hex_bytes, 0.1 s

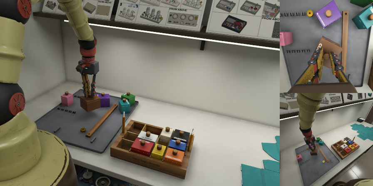R -232 545 1054, 0 100 0, 95 0 -32, 19. Base. Camera 1545, 3 45 89, 100 -6 0

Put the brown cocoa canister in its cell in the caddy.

7F985B745801806839FFF800800800
